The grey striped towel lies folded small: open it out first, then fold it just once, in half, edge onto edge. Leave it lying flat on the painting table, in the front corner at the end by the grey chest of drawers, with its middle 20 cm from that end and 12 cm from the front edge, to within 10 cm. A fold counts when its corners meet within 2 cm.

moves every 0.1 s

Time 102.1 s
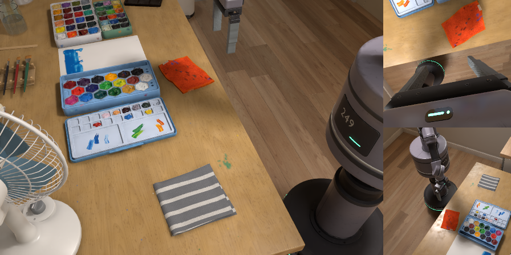C547 R524637462500600500473500596110e579520431

R500500500500500500491
R499500486500506500500
R496500465500514500482
R494499452500519500500
R495499450500521500491
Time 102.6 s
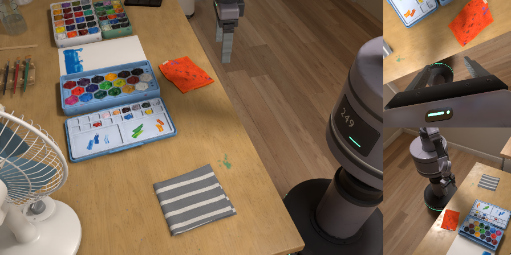C547 R522636446500600501496499600083e579517425

R495499450499521500500
R494500449499521500492
R494500449499521500500
R495500449499520500491
R495500450499520500500
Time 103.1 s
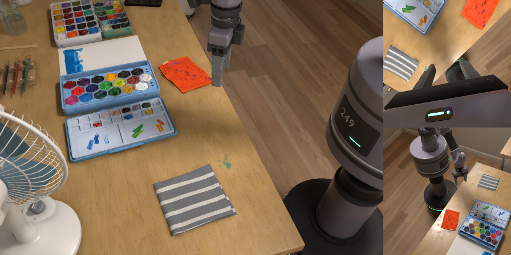C547 R519636418500600501535499594066e578515411

R494499449499521500491
R494499449499521500500
R495500449498521501491
R494500449498521501500
R494500449499521500491
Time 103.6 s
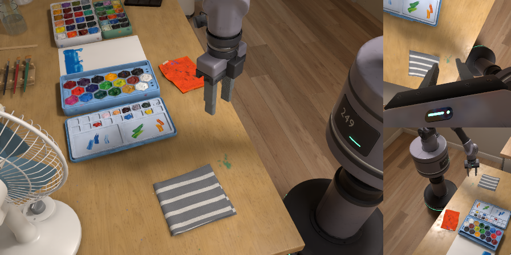C547 R516636390500600501570499571039e576516397

R494500449499521500500
R494500449499520500491
R494500450499520500500
R494500449498521501500
R496500463498515501500
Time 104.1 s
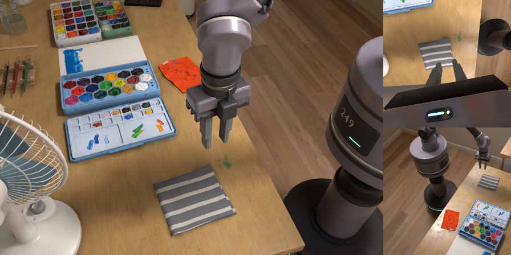C547 R513636363500600501592500540030e574520383

R498500484499506500500
R500500497
hold
hold
R500502500
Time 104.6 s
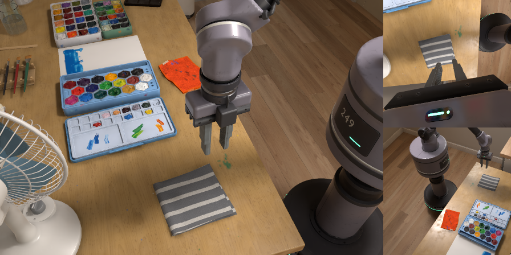C547 R513636361500600500593500537030e574521381

R499507500e500507500
R500514500e501514500
R500520500e501519500
R500524500e499521500
R500524500e499521500
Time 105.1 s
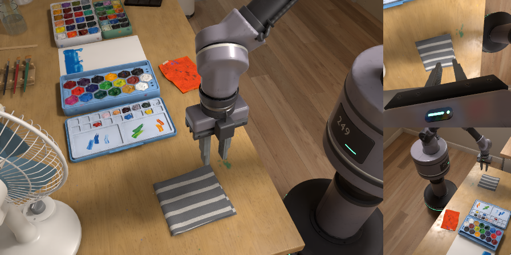C547 R513646361500600500593500537030e573529381

R500520500e500520500
R500520500e500520500
R500521500e500520500
R500520500e500519500
R500517500e501518500
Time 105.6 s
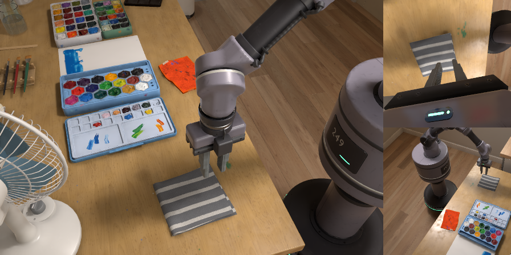C547 R513658361500600500593500537030e573541381

R500518500e501519500
R500520500e500520500
R500520500e500520500
R500519500e501519500
R500515500e502518501
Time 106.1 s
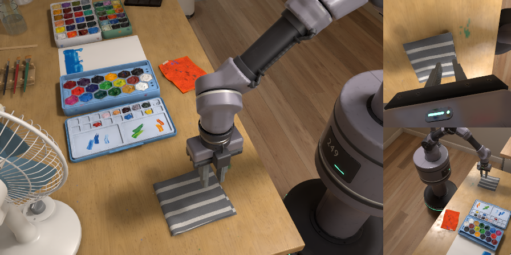C547 R513668361500600500593500537030e573552381

R500509500e503512501
hold
hold
hold
hold
hold
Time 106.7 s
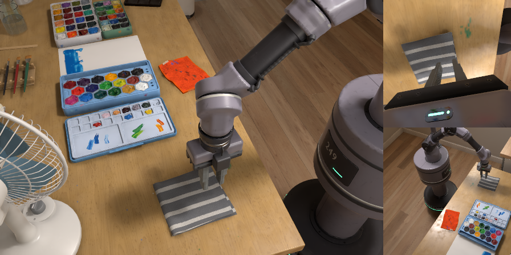C547 R513669361500600500593500537030e574555381

R499511501
R499520503
R499521503
R500518502
R499514501
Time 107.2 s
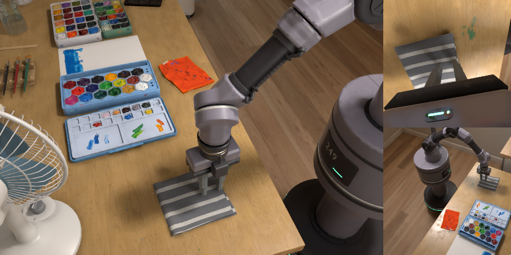C547 R512678362501600500593499537030e570559381

R500510501
R500504500
R500501500
hold
hold
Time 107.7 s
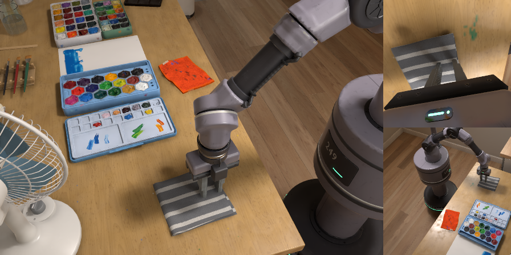C547 R512680362500600500593500537030e569560381

R510502499500501501500
R519502497500502501500
R523501496500502500500
R523501496500502499500
R524502496500502499500
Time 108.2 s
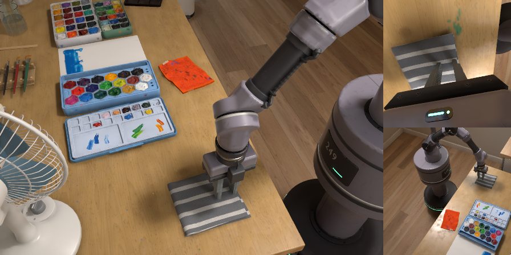C547 R521680360500600500594500534030e574555380

R524501496500502500500
R523501496500502500500
R523502496500502499500
R523502496500502499500
R523501496
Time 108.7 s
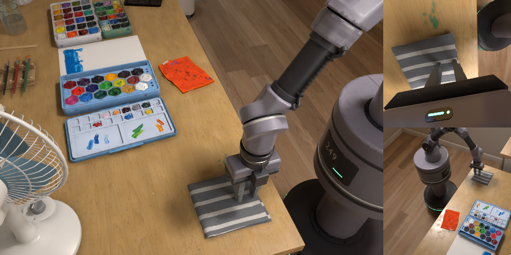C547 R535680358500600500595500530030e580550378

R524501497500502500500
R522502497
R514502498499501499500
hold
hold
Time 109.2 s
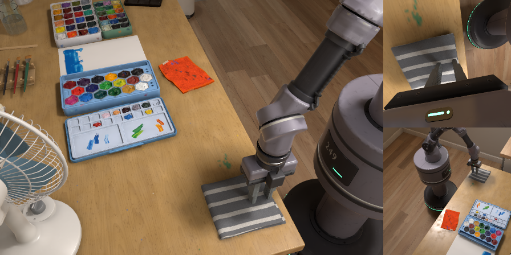C547 R542680357500600500596500529030e584547378

hold
R500502499500500500490
R500502499500500500490
R501502499500500500490
hold
R500502500
hold
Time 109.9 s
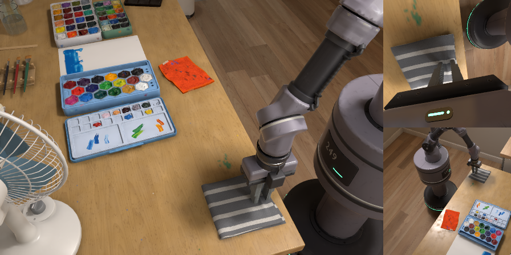C547 R542680357500600500596500528020e584547377

R499502500500500500494
hold
R500502500500500501493
hold
R500502499500500500495
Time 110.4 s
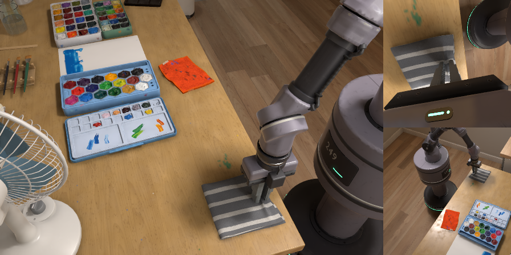C547 R543680357500600500596500528007e584547377

hold
hold
R499502500
R499502500500500500495
hold
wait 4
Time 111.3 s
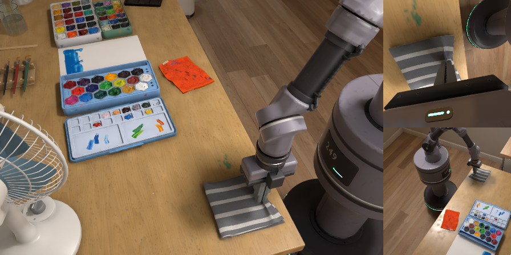C547 R542680357501600500596499528002e584547377

R495489499501500498500
R490476498501500496500
R489471499502500494500
R488470499502501493500
R486471497502501493500
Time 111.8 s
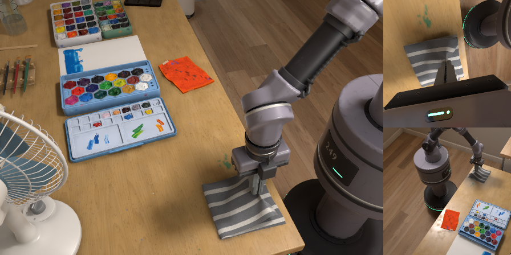C547 R538669357508600502596492527002e585546379

R483472496502501492500
R476473494503500489500
R469476492504500486500
R464481490504500487500
R461486489503500491500
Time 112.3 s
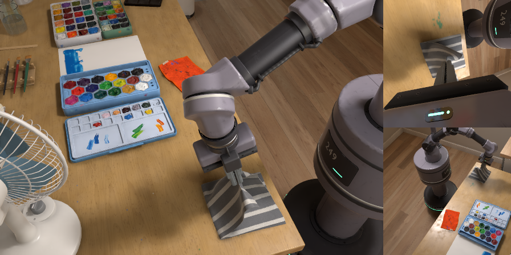C547 R523654353528596508592471526002e572559376

R459493489
R458500488500500501500
R460509488498500507500
R462517489496500512500
R462521490495500515500
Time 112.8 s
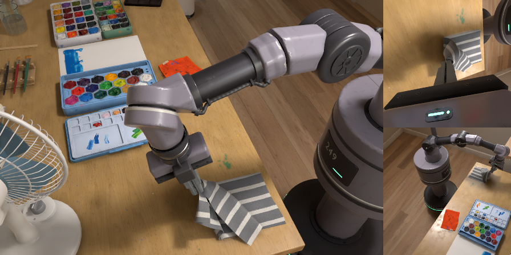C547 R504655347526596508593473526002e559582372

R463524490495500516500
R467526491496500514500
R472527492497500511500
R476528493497500509500
R480527494498500508500
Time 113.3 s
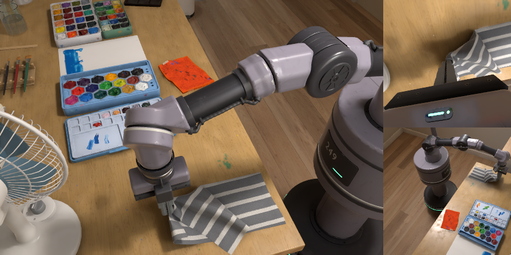C547 R486671342504600501596496527002e556590371

R485524495498500507500
R489521497498500505500
R494513499499500503500
hold
hold
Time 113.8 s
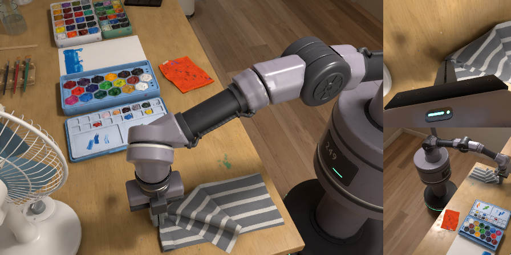C547 R481680341497600499596503527002e555593371

hold
hold
R500500500500500500528
hold
hold
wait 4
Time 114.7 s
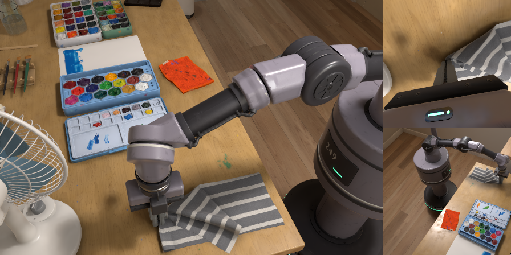C547 R481680341497600499596503527014e555593371

hold
hold
hold
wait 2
R503484499
R509469498502498501497
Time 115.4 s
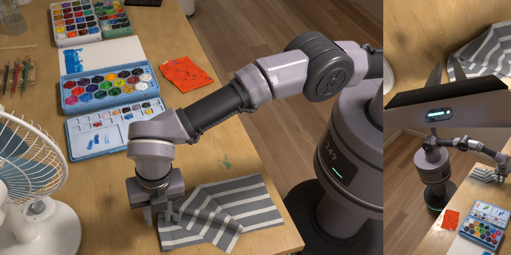C547 R482675341496600499596504527030e556591371

R522469496510488504500
R533477493518478506494
R540485490522475508500
R543492489522476510500
R544502487522477514500
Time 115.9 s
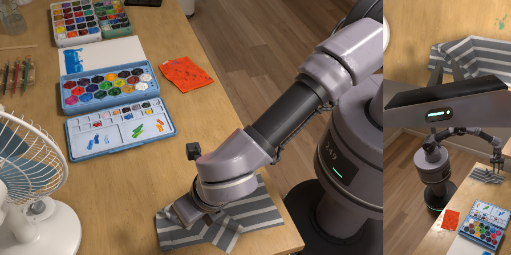C547 R501666336475593527577503564024e573567361

R544510485521478518500
R544515483520478520500
R541516484518480519500
R525511489511488512500
R508504496504496504500
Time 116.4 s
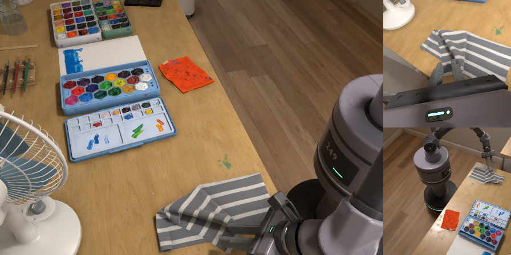C547 R520672329440571537553501585024e591563346

hold
hold
R500510498
R500518497
R500517498
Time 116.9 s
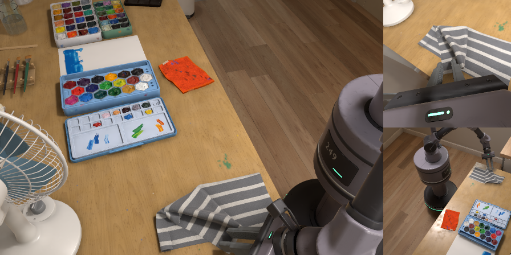C547 R520677329440571537553500585024e590566344

R500511500
R500506500
hold
hold
hold
R499502500499500499493
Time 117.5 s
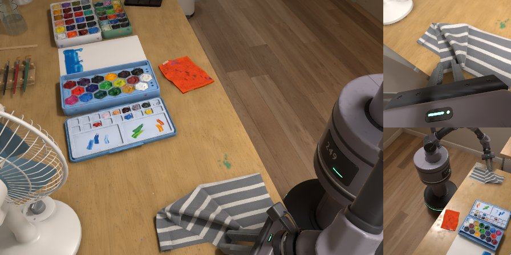C547 R520679329440570537552500585024e590568342

hold
R500502500499500500492
hold
hold
hold
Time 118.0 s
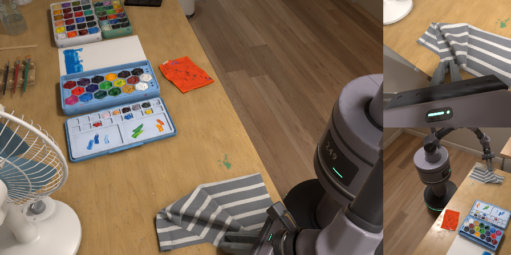C547 R520679329440571537552500585016e590568343

R499502500500500500495
hold
hold
R499502501500500499496
hold
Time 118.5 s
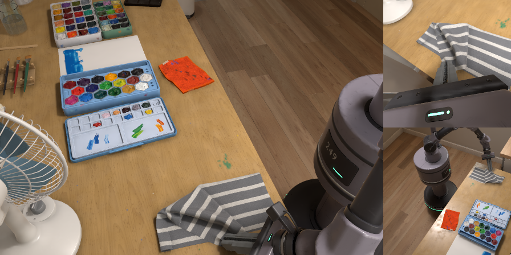C547 R520679329440571537552500585005e590568343

hold
hold
R500502500500499500495
hold
hold
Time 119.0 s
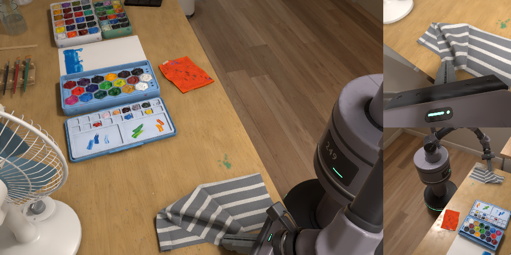C547 R520679329439571537552500586002e590568343

hold
R498490502496504496500
R496479504493508491500
R496473506493509489500
R495470507493510489500
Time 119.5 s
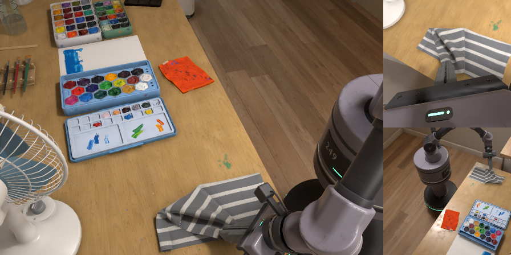C547 R518670330452580536561501579002e589562349

R491466511490512487500
R487464517487514486500
R484464521486514485500
R481466523485515485500
R478470526483516486500
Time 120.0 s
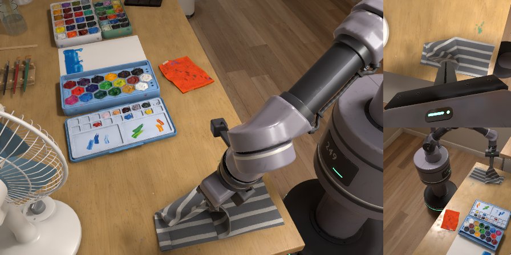C547 R511653339481595524578500563002e583554365

R475473529482516487500
R473478531480515488500
R471483531479516489500
R469489532479516491500
R468495533480515493500
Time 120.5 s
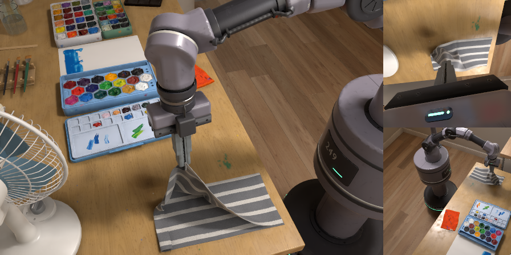C547 R495642358505599485594500534002e569559384

R468501533480515494500
R469506533479515495500
R469511533479515496500
R471516533479515498500
R473523531479515499500
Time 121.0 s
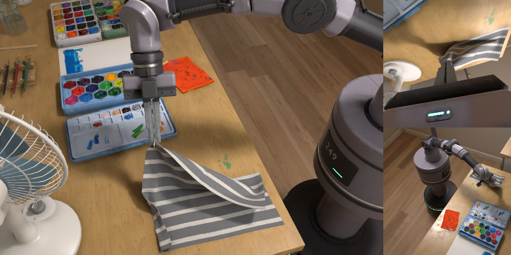C547 R480646374505587451599499510002e555577404

R475527528479515500500
R477532525479515502500
R481534522479515503500
R486533517485512503500
R490532511491508503500
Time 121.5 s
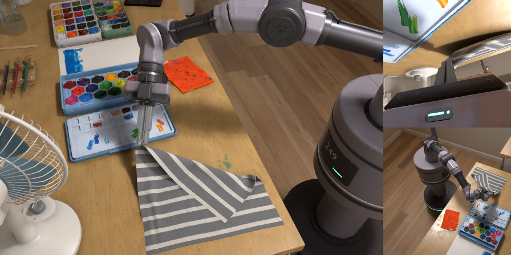C547 R469665387488563424599500484002e551596420

R493530507
R495527506499502502500
R496522508500501503500
R497515510501501504500
R498508507
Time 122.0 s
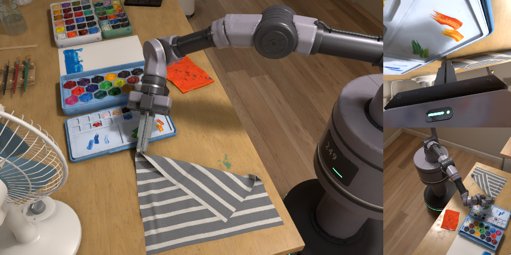C547 R467677391483561423598504482002e550606424

hold
hold
R500500500500500501500
hold
R500500500500500500500
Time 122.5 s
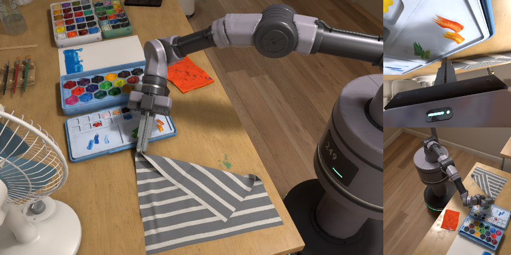C547 R467677391482561423598506482002e550606424

hold
R500500500500500500522
hold
hold
hold
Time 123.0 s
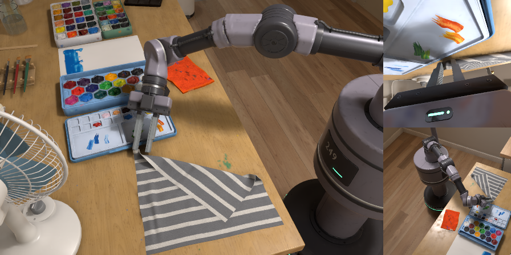C547 R467677391482561423598505482024e550606424

hold
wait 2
R503487509
R507475515502500499500
R516476501511502496500
R524484481522504492500
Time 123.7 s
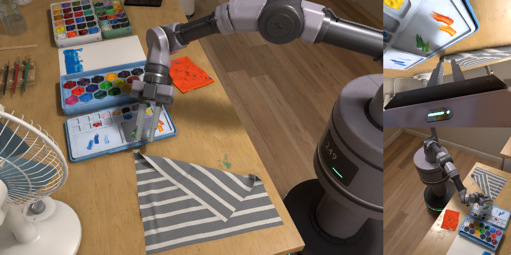C547 R470669393482567428598504480024e553592423

R533489467529505490500
R537492461533506489500
R538494458534506488500
R538496458534506488500
R538501460535506487500
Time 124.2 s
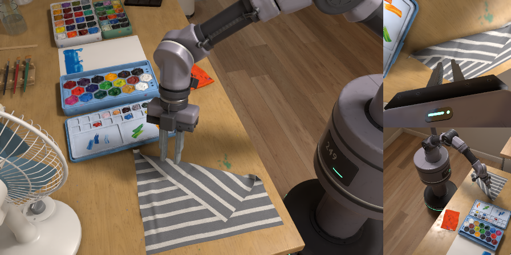C547 R490666373494597478595500469024e564562395

R539505463535506486500
R540509466534506486500
R541512467534506486500
R542514468534506486500
R539514470532506487500
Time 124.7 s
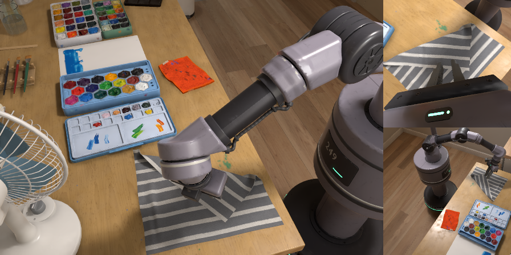C547 R511670354519590539591499458024e564581363

R526510481520505492500
R511505493
R503501501502500498500
R501501500
hold
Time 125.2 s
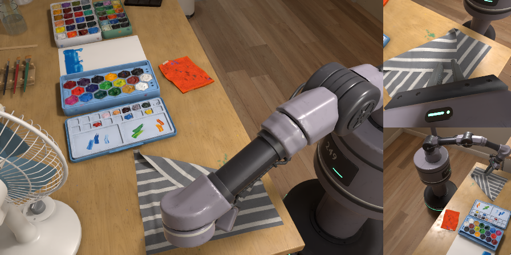C547 R518673349528580553589500454024e563596355

R501501500
R501509500
R501516501
R501515501
R501511500
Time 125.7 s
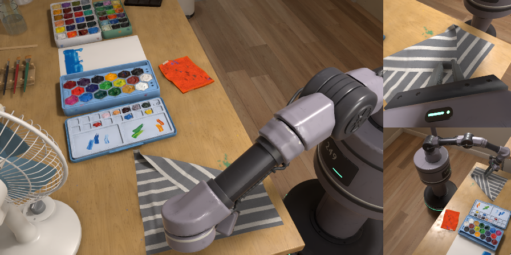C547 R519678349528580554589500454024e563599355

hold
hold
R499502500
hold
hold
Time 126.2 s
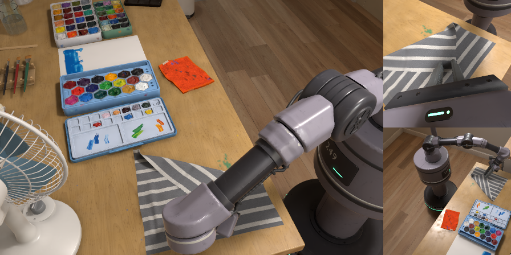C547 R519679349528580554589500454024e562599354

R500501500500500500493
hold
hold
hold
R499501500500500500494
hold
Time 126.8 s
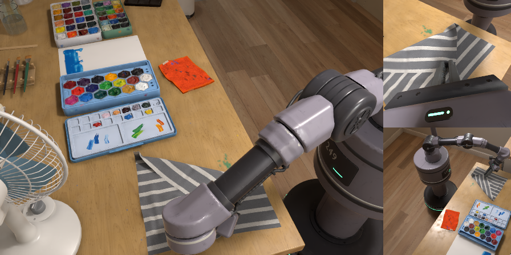C547 R519679349528580554589500454011e562600354

hold
R500501500500500500496
hold
R500501500500500500495
hold
